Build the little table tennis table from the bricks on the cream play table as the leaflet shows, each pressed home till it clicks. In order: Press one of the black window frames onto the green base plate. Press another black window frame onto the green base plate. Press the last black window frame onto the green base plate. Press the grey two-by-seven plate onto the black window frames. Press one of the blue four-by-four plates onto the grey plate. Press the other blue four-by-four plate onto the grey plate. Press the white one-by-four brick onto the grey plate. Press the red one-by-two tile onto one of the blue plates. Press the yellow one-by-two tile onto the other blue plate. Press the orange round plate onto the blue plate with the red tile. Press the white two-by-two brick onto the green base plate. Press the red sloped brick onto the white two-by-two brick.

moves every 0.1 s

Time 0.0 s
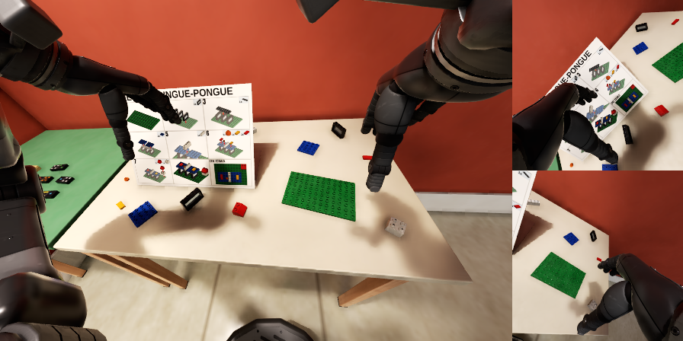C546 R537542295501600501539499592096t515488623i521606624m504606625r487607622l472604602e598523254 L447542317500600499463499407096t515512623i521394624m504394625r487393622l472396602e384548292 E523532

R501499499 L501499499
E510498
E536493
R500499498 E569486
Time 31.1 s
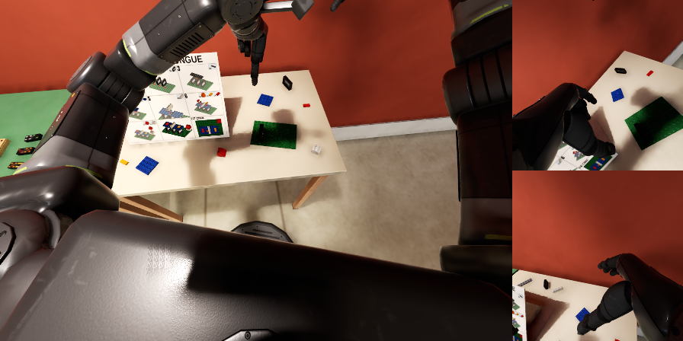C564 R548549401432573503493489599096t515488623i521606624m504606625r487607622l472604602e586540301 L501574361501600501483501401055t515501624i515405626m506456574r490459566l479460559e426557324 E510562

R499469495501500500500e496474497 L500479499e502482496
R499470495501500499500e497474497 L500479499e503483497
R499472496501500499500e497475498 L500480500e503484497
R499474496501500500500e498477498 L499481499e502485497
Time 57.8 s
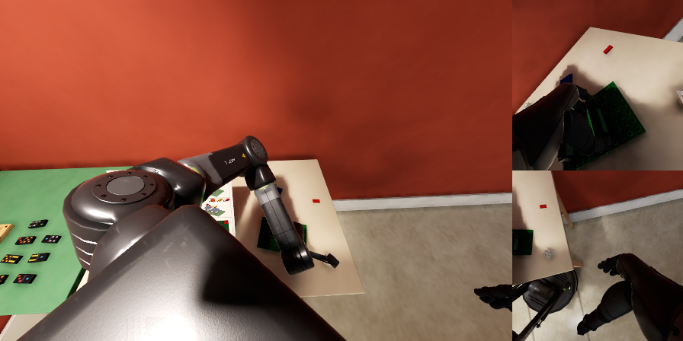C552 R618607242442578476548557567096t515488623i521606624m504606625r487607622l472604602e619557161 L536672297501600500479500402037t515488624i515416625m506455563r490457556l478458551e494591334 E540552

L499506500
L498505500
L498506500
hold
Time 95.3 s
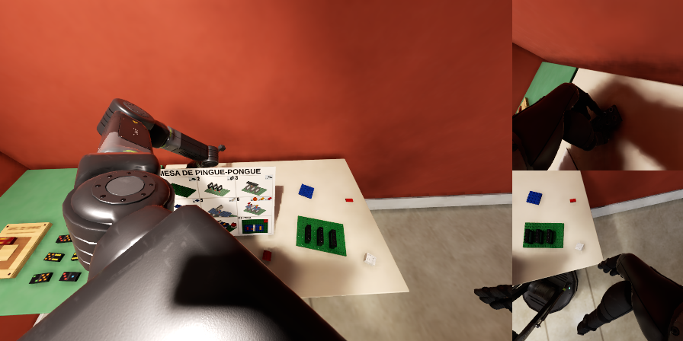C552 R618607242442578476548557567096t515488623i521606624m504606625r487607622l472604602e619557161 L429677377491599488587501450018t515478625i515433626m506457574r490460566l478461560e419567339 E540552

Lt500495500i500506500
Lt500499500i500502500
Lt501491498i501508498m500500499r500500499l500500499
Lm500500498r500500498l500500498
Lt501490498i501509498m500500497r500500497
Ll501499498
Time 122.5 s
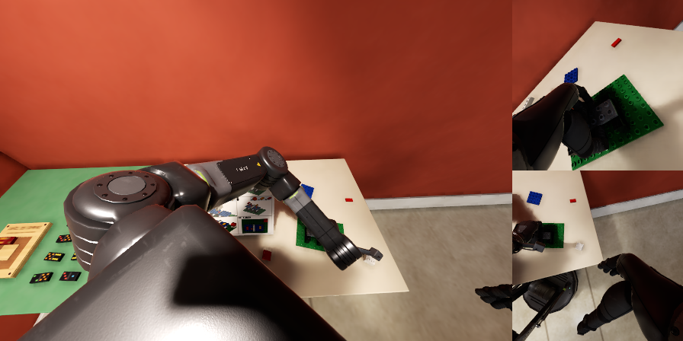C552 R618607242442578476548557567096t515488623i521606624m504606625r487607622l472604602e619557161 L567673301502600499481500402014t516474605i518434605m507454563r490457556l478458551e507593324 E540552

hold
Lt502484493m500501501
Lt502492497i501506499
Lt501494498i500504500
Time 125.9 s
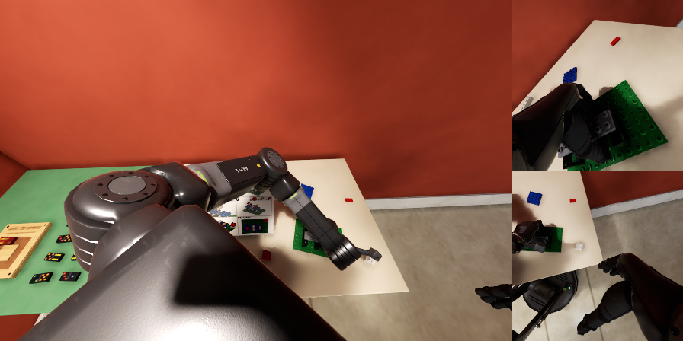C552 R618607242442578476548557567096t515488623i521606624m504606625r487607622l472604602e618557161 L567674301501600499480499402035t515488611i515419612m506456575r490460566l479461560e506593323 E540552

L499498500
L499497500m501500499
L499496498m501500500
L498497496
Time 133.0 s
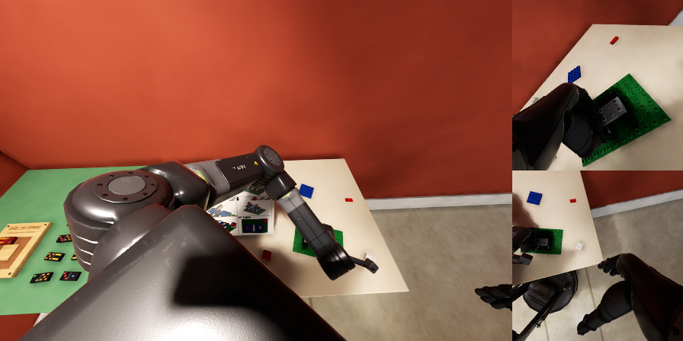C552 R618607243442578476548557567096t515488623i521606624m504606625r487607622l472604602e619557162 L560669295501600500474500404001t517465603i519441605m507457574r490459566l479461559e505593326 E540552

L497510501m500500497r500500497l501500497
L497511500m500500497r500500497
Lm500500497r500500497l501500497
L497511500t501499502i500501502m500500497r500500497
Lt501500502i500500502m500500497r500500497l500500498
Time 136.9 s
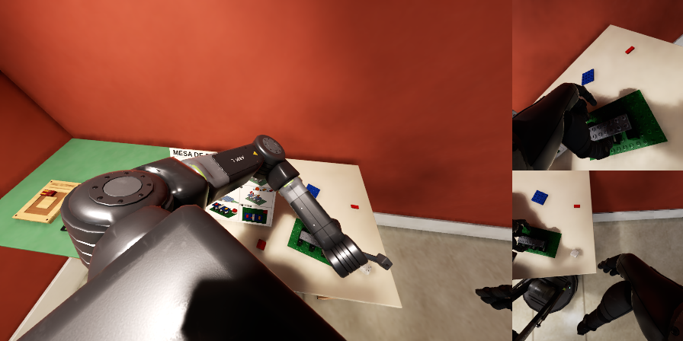C552 R618607242442578476548557567096t515488623i521606624m504606625r487607622l472604602e615557160 L560655295500600500474500404044t515493621i515412621m507456574r490460566l478461559e505587331 E540552

B507449569
B506452565
B505459556
B504467545
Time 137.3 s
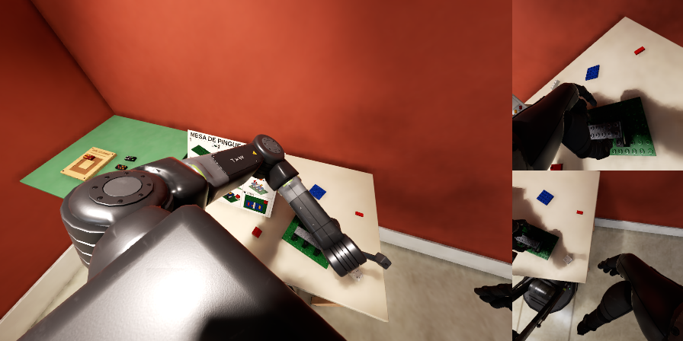C552 R617607243442578476548557567096t515488623i521606624m504606625r487607622l472604602e618557162 L559655295500600500474500404044t515493621i515412621m507456574r490460566l478461559e503587330 E540552

B503478530
B502490514
hold
hold
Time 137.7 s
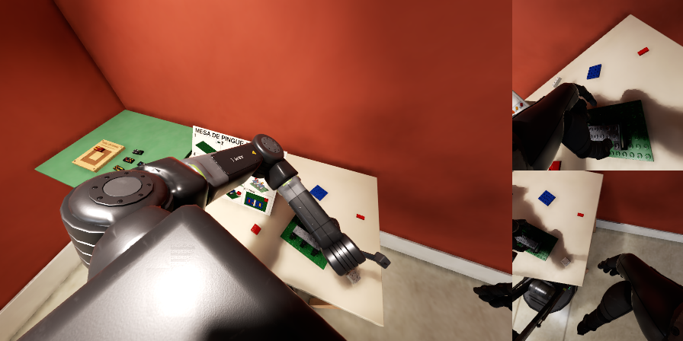C552 R617607243442578476548557567096t515488623i521606624m504606625r487607622l472604602e617557162 L559655295500600500474500404044t515493621i515412621m507456574r490460566l478461559e503587330 E540552

hold
hold
hold
hold
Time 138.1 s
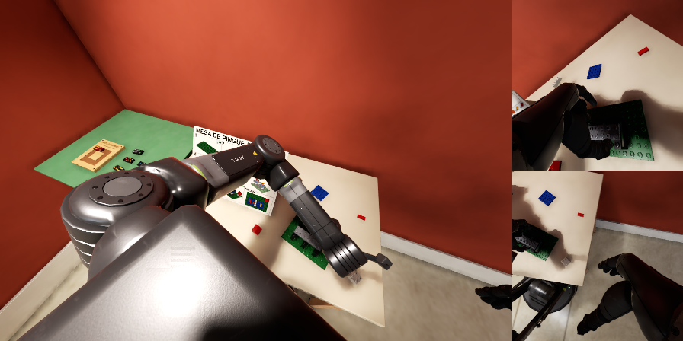C552 R618607242442578476548557567096t515488623i521606624m504606625r487607622l472604602e619557161 L560655295500600500474500404044t515493621i515412621m507456574r490460566l478461559e505587329 E540552

hold
hold
L500498508500502500500
R499499500 L504498516500505500500
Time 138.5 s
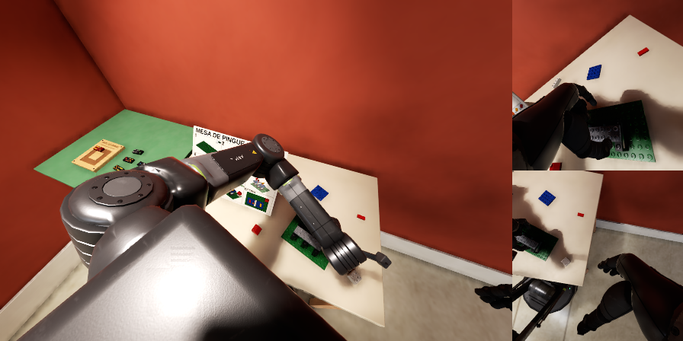C552 R618607242442578476548557567096t515488623i521606624m504606625r487607622l472604602e618557161 L560655297500600500472500404044t515493621i515412621m507456574r490460566l478461559e504587330 E540552

L507498527500508500500
L509499534500511499500
L510499542500513499500e483480520
L511501545500514499500e483479519
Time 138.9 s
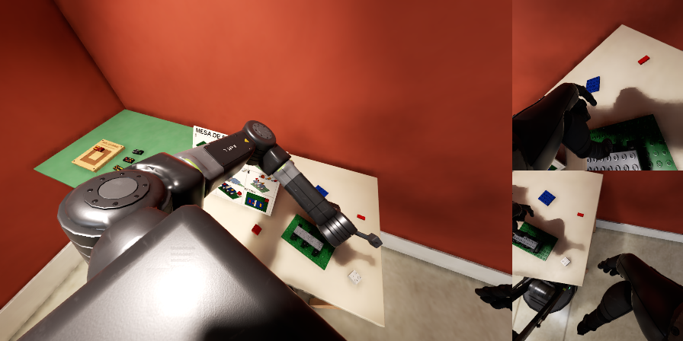C552 R618607242442578476548557567096t515488623i521606624m504606625r487607622l472604602e618557161 L564655311500600500457500410044t515493621i515412621m507456574r490460566l478461559e498581336 E540552

L512501547501514499500
L511502547501514499500
L512500548500515499500
L511499547500515499500e486485511
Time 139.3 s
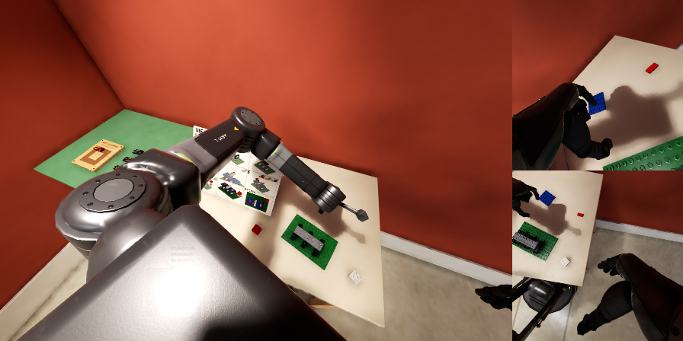C552 R618607242442578476548557567096t515488623i521606624m504606625r487607622l472604602e618557161 L570656330501600500440500420044t515493621i515412621m507456574r490460566l478461559e491575342 E540552

L510499547500514499500e489485509
L509501546500514499500e492489506
L508509541500511499500
L507519534501508499500
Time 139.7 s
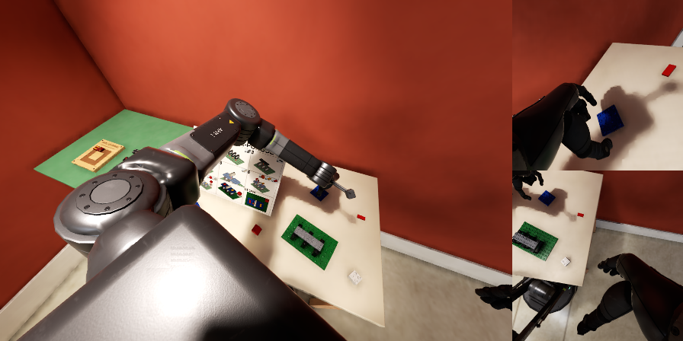C552 R618607242442578476548557567096t515488623i521606624m504606625r487607622l472604602e618557161 L574659348501600500427501432044t515493621i515412621m507456574r490460566l478461559e488570345 E540552

L505529524
L504532516500502500500
L503529510
L502521507
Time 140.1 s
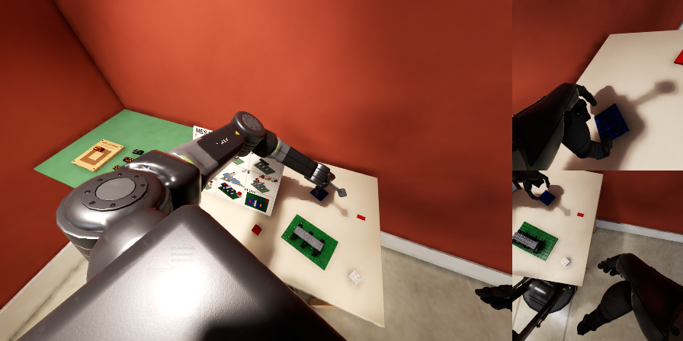C552 R618607242442578476548557567096t515488623i521606624m504606625r487607622l472604602e618557161 L576670354501600500425500434044t515493621i515412621m507456574r490460566l478461559e491577341 E540552

L500511504e506507495
Le503501498
hold
hold
hold
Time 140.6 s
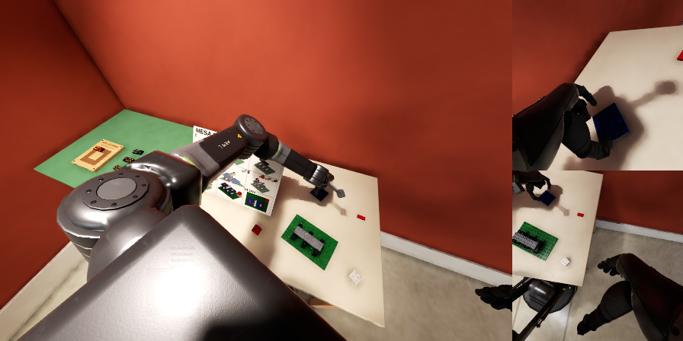C552 R618607242442578476548557567096t515488623i521606624m504606625r487607622l472604602e618557161 L576673355501600500425501434044t515493621i515412621m507456574r490460566l478461559e492579340 E540552

hold
hold
L499500499
hold
hold
L499499500
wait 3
L498500499
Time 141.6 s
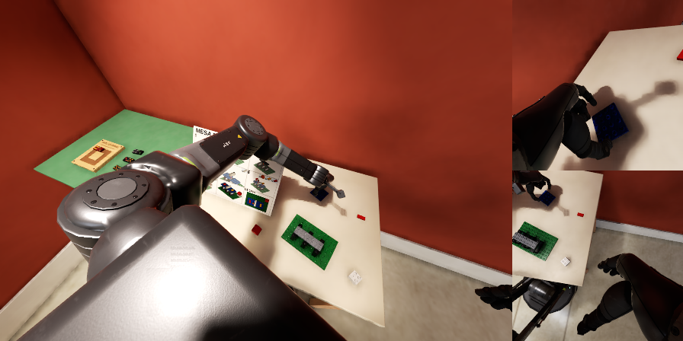C552 R618607242442578476548557567096t515488623i521606624m504606625r487607622l472604602e618557161 L576673355501600500425501434044t515493621i515412621m507456574r490460566l478461559e492579340 E540552

L498501499
L498503499501500499500
L499503500
L499504500
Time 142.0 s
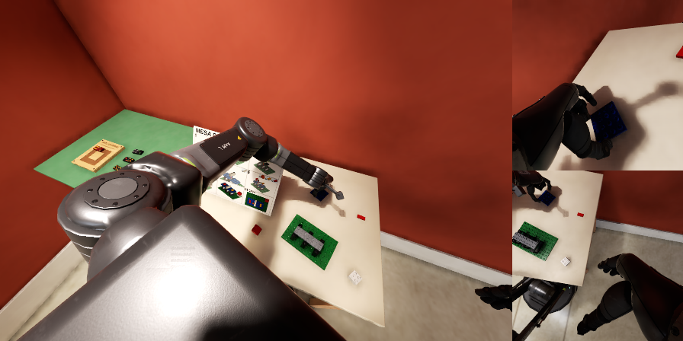C552 R618607242442578476548557567096t515488623i521606624m504606625r487607622l472604602e618557161 L576674355502600501425502434044t515493621i515412621m507456574r490460566l478461559e492581339 E540552

L499504500
L499505499
L499504499
L499504500
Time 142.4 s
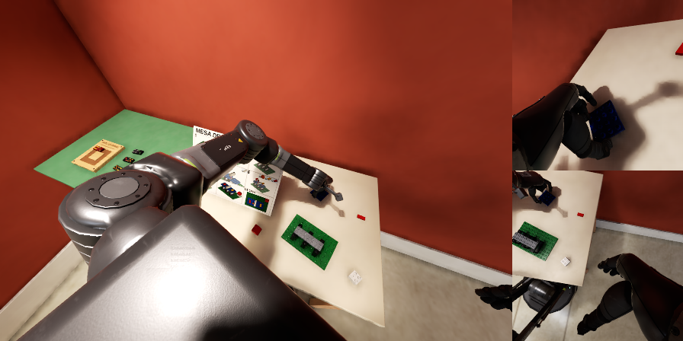C552 R618607242442578476548557567096t515488623i521606624m504606625r487607622l472604602e618557161 L576677354502600501425502434044t515493621i515412621m507456574r490460566l478461559e493582338 E540552

L499504500
L499504500
L499504500
L499503500
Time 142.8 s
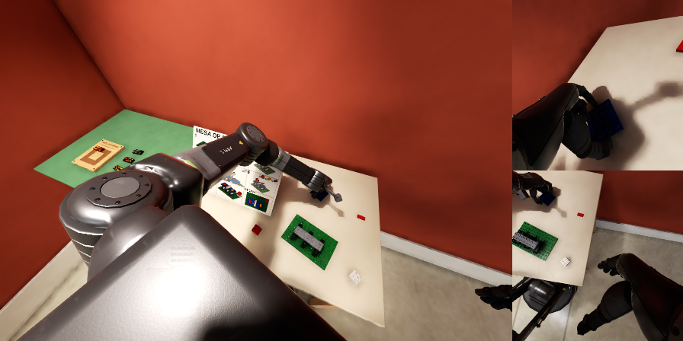C552 R618607242442578476548557567096t515488623i521606624m504606625r487607622l472604602e618557161 L576678355502600501425502434044t515494621i515412621m507456574r490460566l478461559e493584338 E540552

L499499500t499500500
L498498500
Lt501500499
L499498500
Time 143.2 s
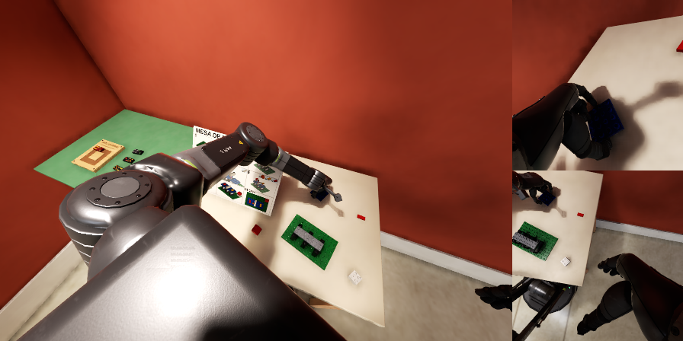C552 R618607242442578476548557567096t515488623i521606624m504606625r487607622l472604602e618557161 L576678355502600501425502434044t515494620i515412621m507456574r490460566l478461559e493583338 E540552

Lt501500500
L499498499
hold
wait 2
L499500500
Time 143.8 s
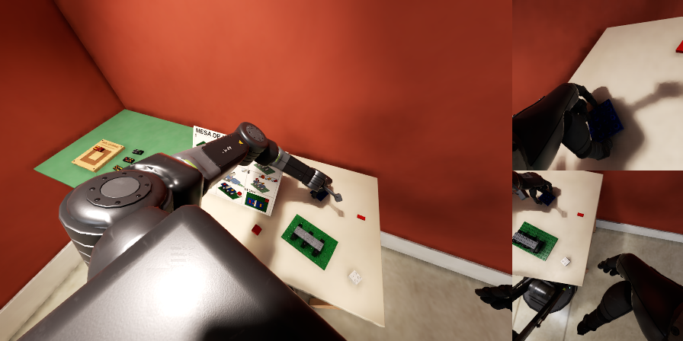C552 R618607242442578476548557567096t515488623i521606624m504606625r487607622l472604602e618557161 L576678355502600501425502434044t515494620i515412621m507456574r490460566l478461559e493583338 E540552

L499501500
L499502499
hold
Lt499500500
L499501500
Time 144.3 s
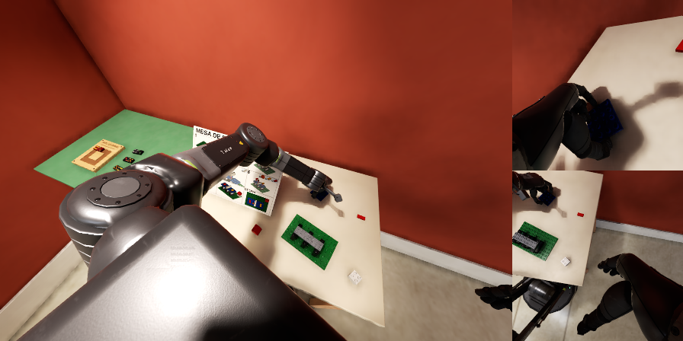C552 R618607242442578476548557567096t515488623i521606624m504606625r487607622l472604602e618557161 L576678355502600501425502434044t515494620i515412621m507456574r490460566l478461559e493584337 E540552

hold
L498501500
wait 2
L498502500
L498503500
hold
Lt500499500
L498504501
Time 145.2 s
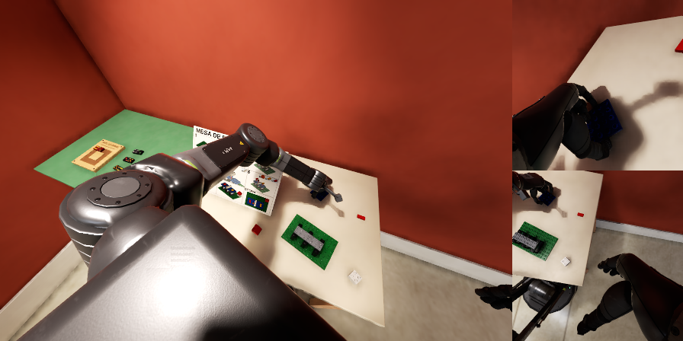C552 R618607242442578476548557567096t515488623i521606624m504606625r487607622l472604602e619557161 L577679355501600501425501434044t514494620i515412621m507456574r490460566l478461559e494584337 E540552

Lt501500500
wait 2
Lt501498498i500502499
Lt501495500i500505500m500500499r500500499
Lt502490499i501510499m500500497r500500497l501500498
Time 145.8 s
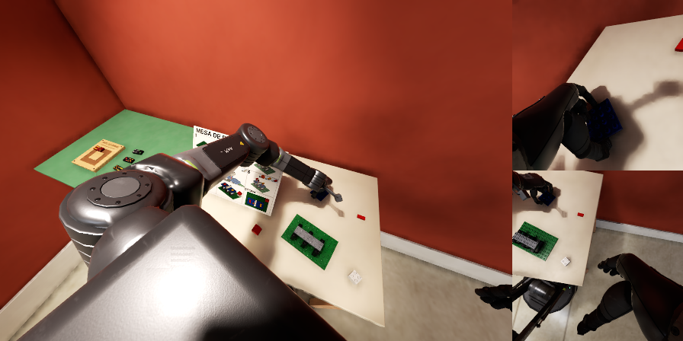C552 R618607242442578476548557567096t515488623i521606624m504606625r487607622l472604602e619557161 L577679355501600500425501434042t514493619i515415620m507456574r490460566l478461559e494584337 E540552

Lt501487499i501512499
Lt501492499i501506499m500500497r500500497l501499497
Lt500498499i500503500m500500497r500500497
Lm500500497r500500497l500500498
Lm500500497r500499498l500500498
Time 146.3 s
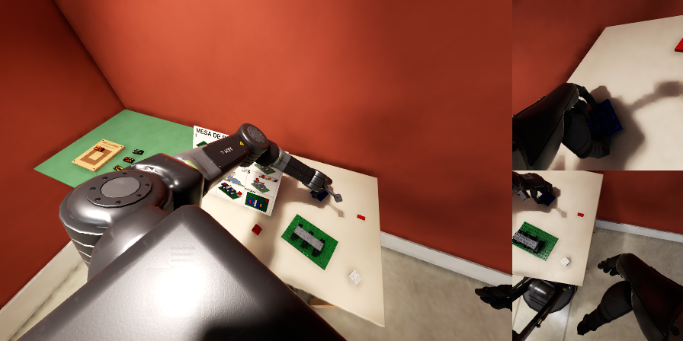C552 R618607242442578476548557567096t515488623i521606624m504606625r487607622l472604602e619557161 L577679355502600501425502434037t515489619i515417620m507456568r490460561l479460555e494584337 E540552

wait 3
Lm500500501
Ll500500501
Lr500500501
Lm500500501
L498504501
hold
L498503501
hold
hold
L498504501500499500500
L499504501499499501500
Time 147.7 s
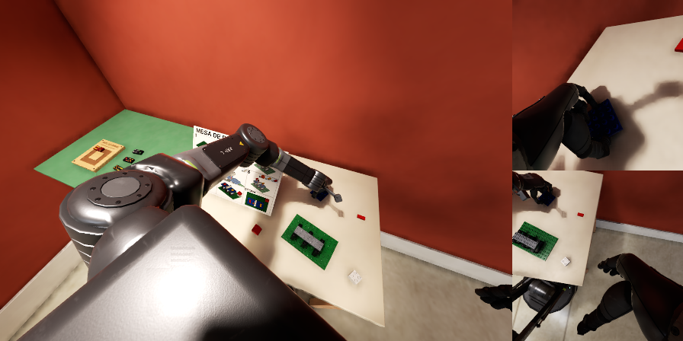C552 R618607242442578476548557567096t515488623i521606624m504606625r487607622l472604602e619557161 L577679355502600501425502434037t515489619i515417620m507456569r490459561l478460555e494584337 E540552

L499505501
L499506501499500501500
L498506501499500502500
L498506501499500501500
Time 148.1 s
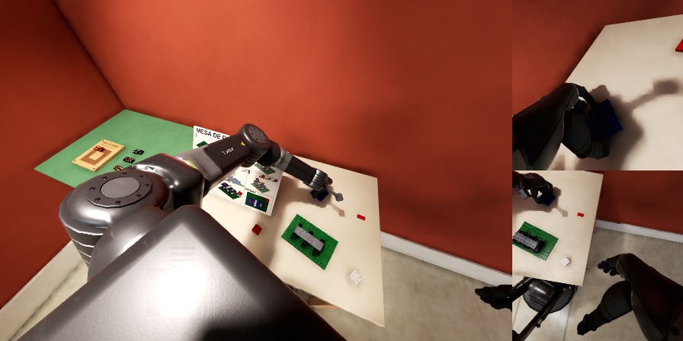C552 R618607242442578476548557567096t515488623i521606624m504606625r487607622l472604602e619557161 L577679355500600499425500434038t514490619i515417620m507456569r490459561l478460555e495584337 E540552

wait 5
Lt499497500i501503500
hold
hold
hold
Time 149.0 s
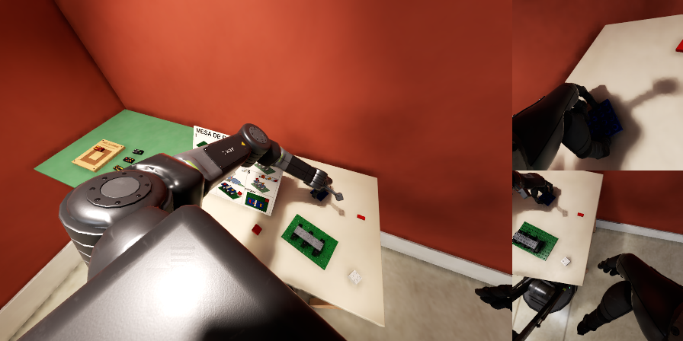C552 R618607242442578476548557567096t515488623i521606624m504606625r487607622l472604602e619557161 L577679355500600499425499434038t515490619i515418620m507456569r490459561l478460555e495584337 E540552

hold
L497507500
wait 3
L497506500
hold
hold
R499497501 L499502500
L498505500
L498504500
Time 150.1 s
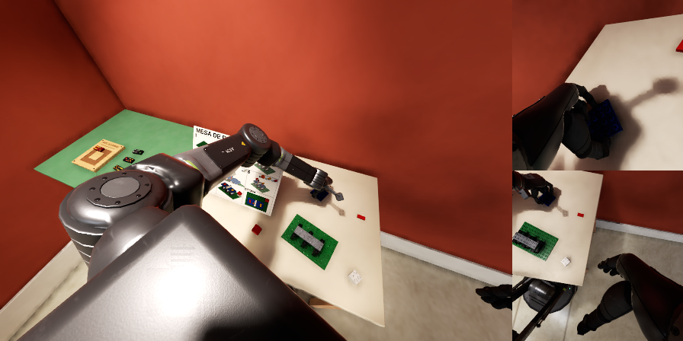C552 R618606242442578476548557567096t515488623i521606624m504606625r487607622l472604602e619557161 L577679355500600499425499434039t514491619i515418620m507456569r490459561l478460555e495584337 E540552

L497503500
L497502500
L497500500
L497498500
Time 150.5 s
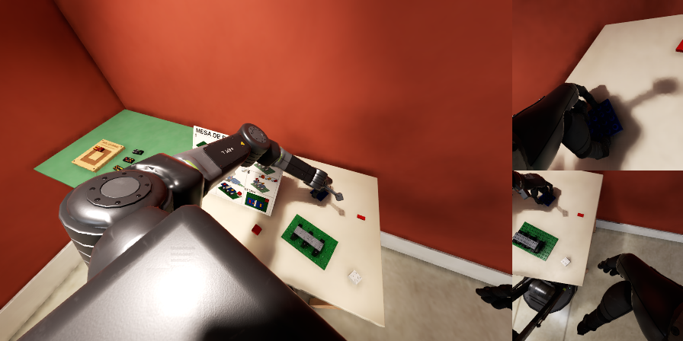C552 R618606242442578476548557567096t515488623i521606624m504606625r487607622l472604602e618557161 L577679355500600499425499434038t514490619i516417620m507456569r490459561l478460555e494584337 E540552

L498497500
L498496500t500497499
L499496500
L499496500t502498500
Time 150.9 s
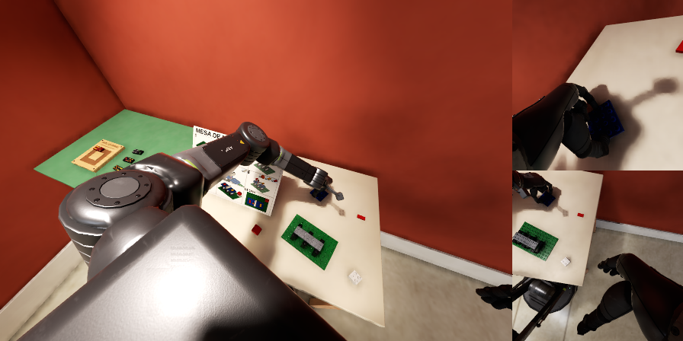C552 R618606242442578476548557567096t515488623i521606624m504606625r487607622l472604602e618557161 L576678354499600499425499434034t514487618i516420620m507456569r490459561l478460555e494583337 E540552

Lt502498500
Lt501497500i500502500m500500499r500500499
Lt499502494i499498492m500500506r500501505l501501504
Lt499503493
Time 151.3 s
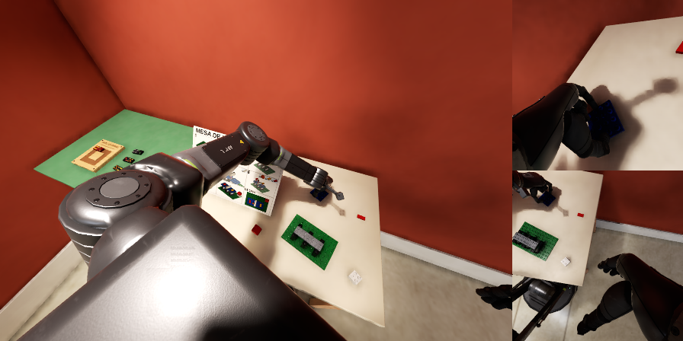C552 R618606242442578476548557567096t515488623i521606624m504606625r487607622l472604602e618557161 L577678354499600499425499434031t515485617i516421618m507456570r490460562l479460556e494583338 E540552

Lt500502493i500498492
Lt501497493i501503494l500500501
Lt501495495i501505496
Li501505498
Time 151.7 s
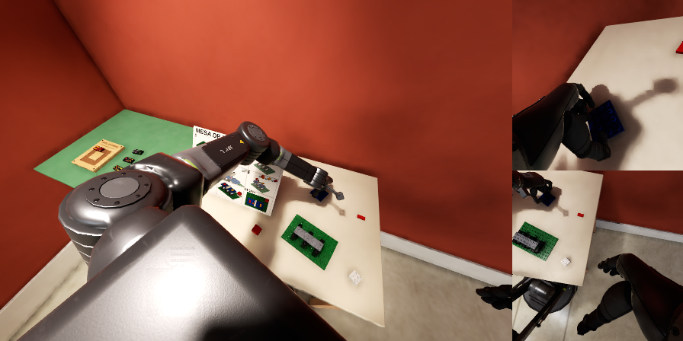C552 R618606242442578476548557567096t515488623i521606624m504606625r487607622l472604602e618557161 L577678355499600499425499434030t516484608i516423608m507456575r490460566l479461559e494583338 E540552

Lt500496499i500504500
Lt501495499i501505500
Lt501495500i501505500
Li501505500
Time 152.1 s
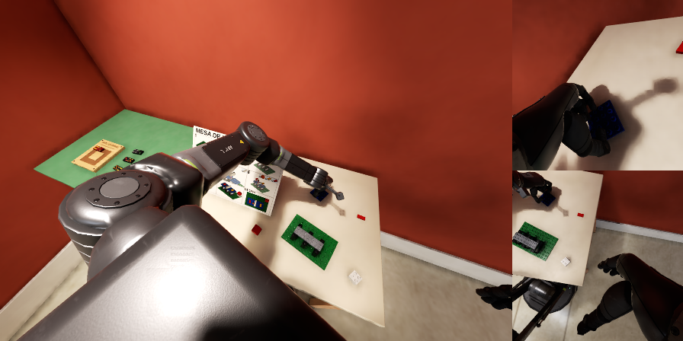C552 R618606242442578476548557567096t515488623i521606624m504606625r487607622l472604602e618557161 L577678355499600499425499434021t517479606i517429608m507456575r490460566l479461559e494583338 E540552

Li500505500
Lt500499500i500505500
Lt500497500i500505500
Lt501496500i501505500
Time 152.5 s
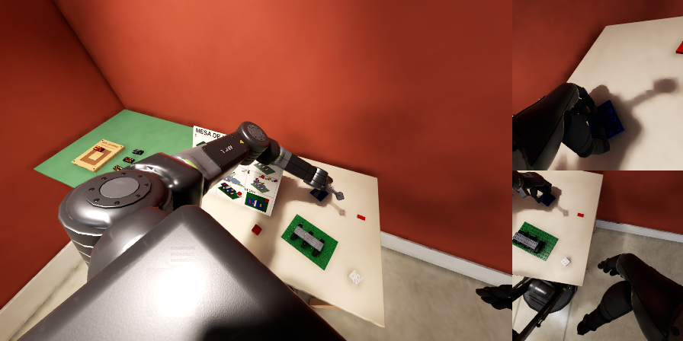C552 R618606242442578476548557567096t515488623i521606624m504606625r487607622l472604602e618557161 L577678354499600499425499434015t517476607i518435608m507456575r490460566l479461559e494583338 E540552

Lt501496500i501505500
Lt501496500i501505500
Lt500496500i500505500
Lt500496500i500505500
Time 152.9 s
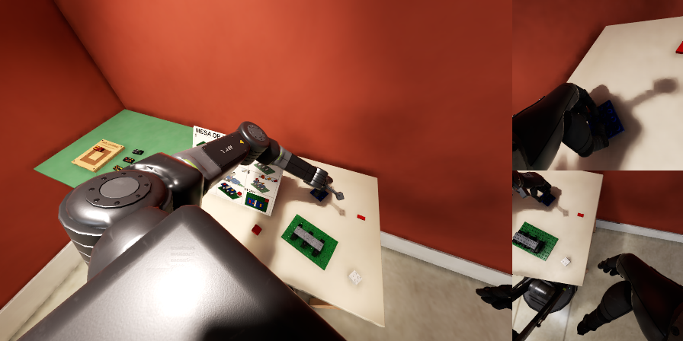C552 R618606242442578476548557567096t515488623i521606624m504606625r487607622l472604602e618557161 L577678354499600499425499434006t518470607i518442608m507456575r490460566l479461559e494583338 E540552

Lt500496499i500505500
Lt500496500i501505500
Lt500496500i501505500
Lt500503500i499490500
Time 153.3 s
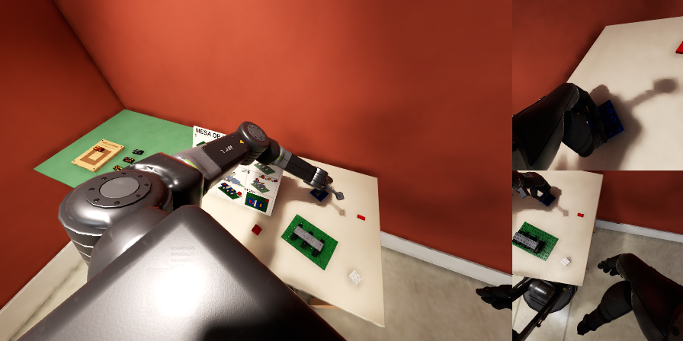C552 R618606242442578476548557567096t515488623i521606624m504606625r487607622l472604602e618557161 L577678354499600499425499434000t518466607i519447608m507456575r490460566l479461559e494583338 E540552

L499497501t500510499i498484499
L500497501499500501500t499514500i498484499
L501497502t498513501i498485500
L501499502498500502500
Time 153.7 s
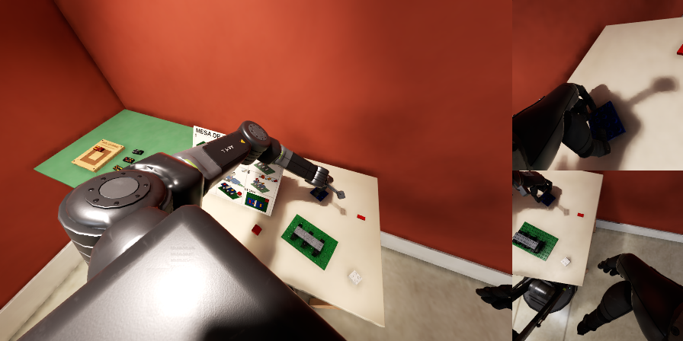C552 R618606242442578476548557567096t515488623i521606624m504606625r487607622l472604602e618557161 L577677355498600498425497434022t517479607i517429608m507456575r490460566l479461559e495582337 E540552

L501500503498500502500t499504500
L502500502498501502500
L502499502499501502500
L501499502499500502500
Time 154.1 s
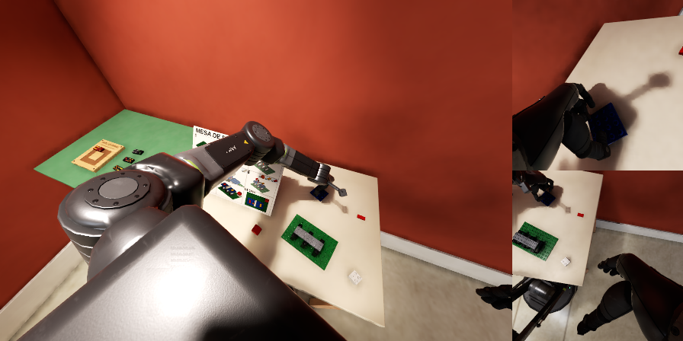C552 R618607242442578476548557567096t515488623i521606624m504606625r487607622l472604602e618557161 L578677356495600495425493434028t516483607i516423608m507456575r490460566l479461559e497582336 E540552

L500499502499500501500
hold
hold
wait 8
L499500500
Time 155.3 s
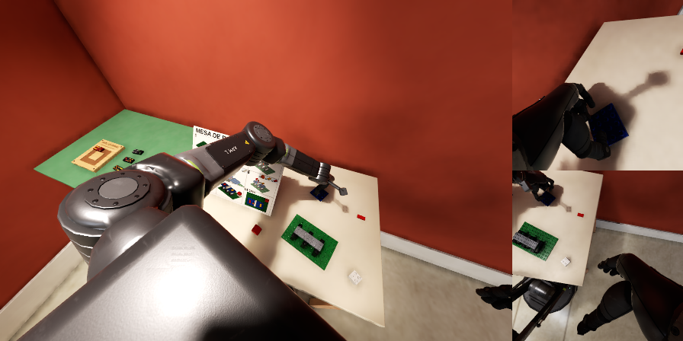C552 R618606242442578476548557567096t515488623i521606624m504606625r487607622l472604602e618557161 L578677356494600494425492434028t516483607i516423608m507456575r490460566l479461559e498582336 E540552

hold
L498501499
L498502499
L498503500
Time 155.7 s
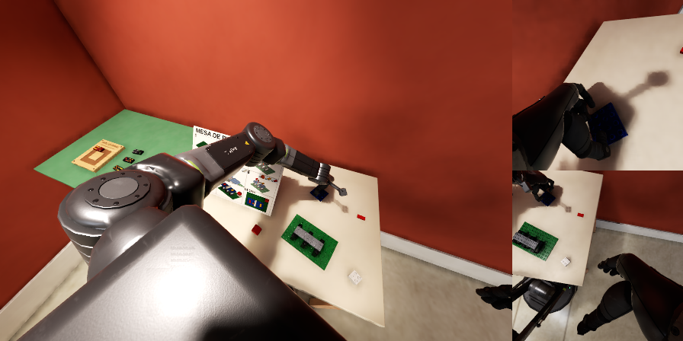C552 R618607242442578476548557567096t515488623i521606624m504606625r487607622l472604602e618557161 L578678356494600494425492434029t516483607i516423608m507456575r490460566l479461559e498582336 E540552

L499502500500501501500
L499502500
L499503500
L498504500
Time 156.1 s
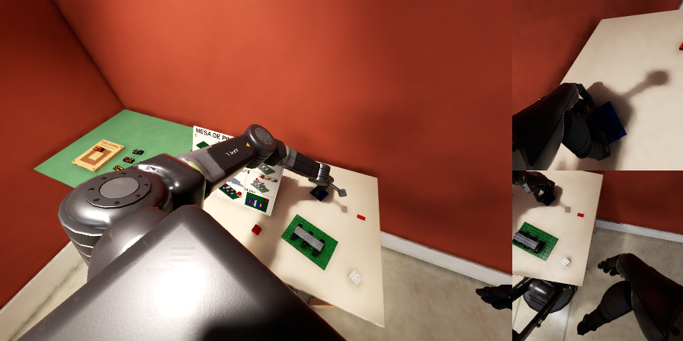C552 R618606242442578476548557567096t515488623i521606624m504606625r487607622l472604602e618557161 L578679356493600494424491435029t516483607i516423608m507456575r490460566l479461559e499583335 E540552

L498503500
L499503500
L499503500
L499498500
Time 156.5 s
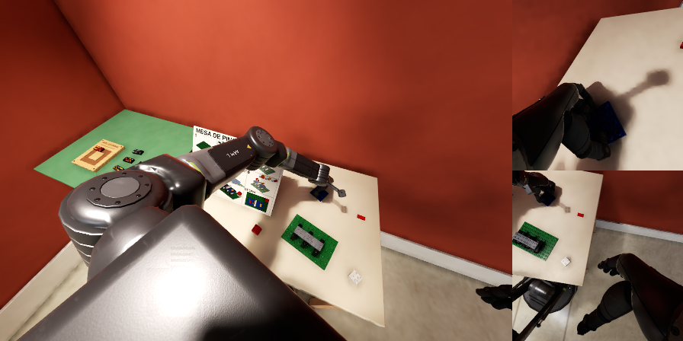C552 R618606242442578476548557567096t515488623i521606624m504606625r487607622l472604602e618557161 L578681356493600494424491435029t516483607i516423608m507456575r490460566l479461559e499584334 E540552

Lt501500500
hold
hold
hold
